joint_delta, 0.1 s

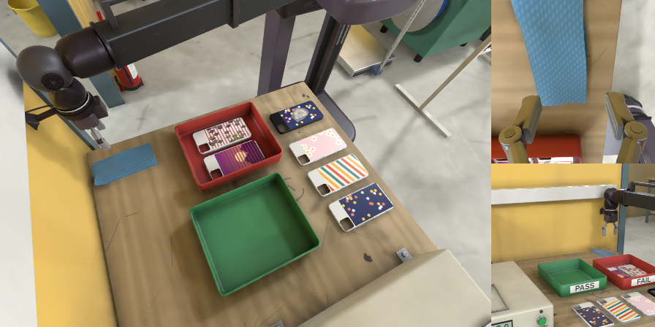R joints 77 237 238 0 -91 12, 260 -930 106, 0 1 -100, -100 -2 0, 52. Torso joints 621. Camera 697 -781 592, -42 23 -88, 43 90 4

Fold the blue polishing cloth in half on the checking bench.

done
